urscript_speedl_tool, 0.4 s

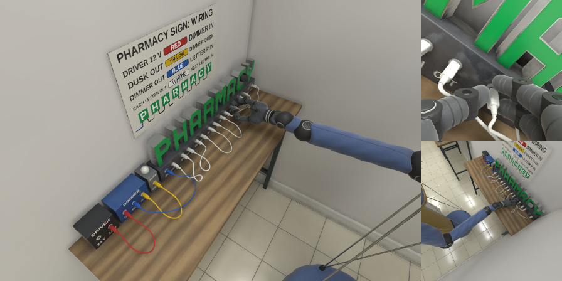R 131 733 933, -73 25 64, 42 -57 71, 4, tips 0 -13 177, 15 10 178, -15 17 178. Base. Camera 1608, 1 72 69, 100 -1 0

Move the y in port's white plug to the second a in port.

speedl(in_tool([0.001, -0.001, -0.001, 0.00, 0.00, 0.00]), a=5)
rq_move(255)
set_thumb([0.000, 0.020, -0.007])
set_index([0.000, -0.014, -0.003])
set_middle([0.000, -0.009, -0.001])
set_base([0.000, 0.000, 0.000])
